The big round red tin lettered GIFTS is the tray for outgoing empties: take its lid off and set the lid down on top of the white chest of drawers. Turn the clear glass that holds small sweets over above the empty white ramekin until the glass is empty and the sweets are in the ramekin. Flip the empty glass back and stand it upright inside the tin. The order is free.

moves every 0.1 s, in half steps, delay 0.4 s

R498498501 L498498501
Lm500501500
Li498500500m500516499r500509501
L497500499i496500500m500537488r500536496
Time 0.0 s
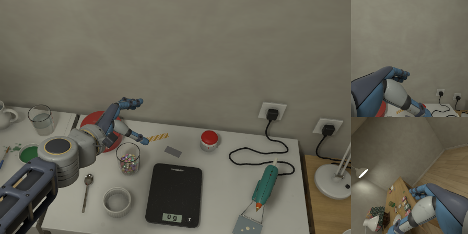C551 R531682254566501575571532437081t513490603i518589604m503590605r489590602e415629237 L489664381583549527520518404080t513510603i518411604m503411605r489410602e427633269

Li496500500m501547468r502554473
Li497500500m502535463r502543457
Lm501515473r502520463
hold
Lm500501495r500501494
Lt500499500i500501500m500500496r500499495
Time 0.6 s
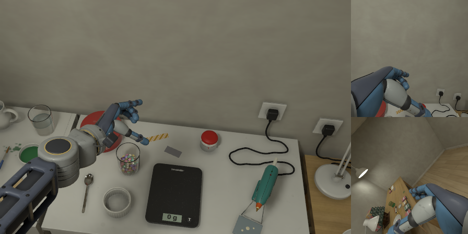C551 R531682254566501575571532437081t513490603i518589604m503590605r489590602e415629237 L489664381583549527520518404062t513510603i514411604m504460577r491464578e427633269

L496510515494500501500t500488501i500511501
L495530537485502500500t500485501i500515501
L489552553474502501500t500486501i500515501
L481568559468498506500t500488500i500513500
L472578559467494510500t500498500i500502500
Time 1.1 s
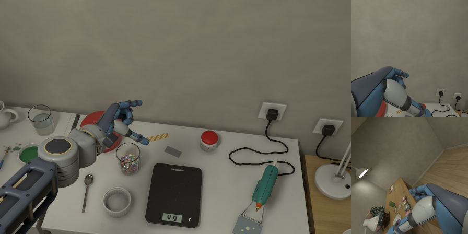C551 R531682254566501575571532437081t513490603i518589604m503590605r489590602e415629237 L489665383583550526520517404055t513507604i513415605m505463563r491466556e427633271

L466582557468490512500t500489499i500510499m500500499r500500499
L460582553469488514500t500496500i500504500m501500500r501500500
L453582552472484517500
R497498499 L449578552477482517500t500497500i500504500
L445574553481482517500t501486498i501515497m500500498r499500498
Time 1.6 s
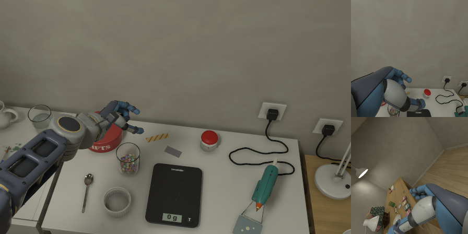C551 R531682254566501575571532437081t513490603i518589604m503590605r489590602e415629237 L484685397578561513523491403031t513491605i513432605m505463562r491466555e432628292

L441572553485480520500t499500500i500501500m499500500r499500500
L439570554488480521500t500502500i500495500
L441568555493480519500
L442566557497480517500t500502500m500500501
L446566560500484515500
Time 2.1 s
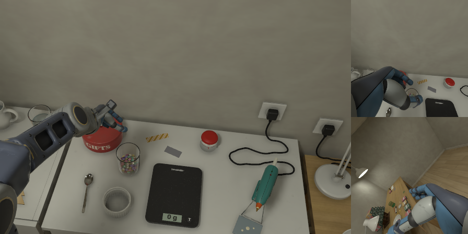C551 R530682254566501575571532437081t513490603i518589604m503590605r489590602e414629237 L470707412565575511542476412013t513480604i513445604m505463561r491466554e433629312

L449568562503486516500
L453570565506490513500
L460570566510492508500
L460570566512494508500
L463570565514496507500
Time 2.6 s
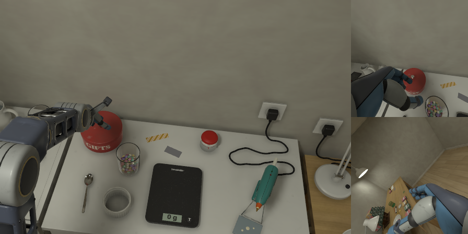C551 R530682254566501575571532437081t513490603i518589604m503590605r489590602e414629237 L454726429550585518559482421023t513485604i513436605m505463562r491466555e438635333

L465562558516498506500
L470548546516500506500
L483530530511500504500
L492512510
hold
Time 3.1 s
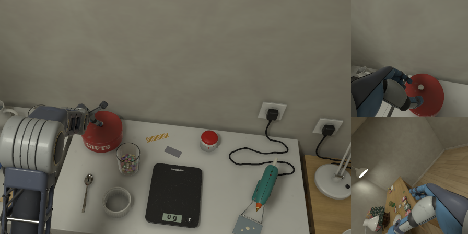C551 R530682254566501575571532437081t513490603i518589604m503590605r489590602e414629237 L444745447543585529563495422023t513485604i513436605m505463562r491466555e441648354

hold
hold
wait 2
L497496499
hold
hold
